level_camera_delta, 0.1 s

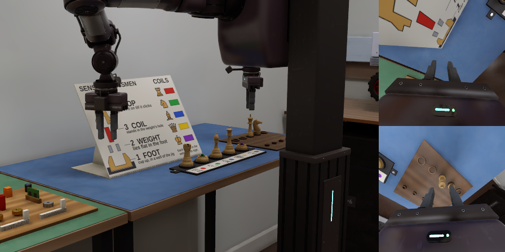R 239 307 2122, 0 100 0, -10 0 99, 38. L -231 303 1520, 0 100 0, 96 0 -29, 28. Base. Camera 429, 0 18 98, 100 0 0

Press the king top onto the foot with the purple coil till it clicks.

R500507502500501500500 L500500500500500500500 B500500500
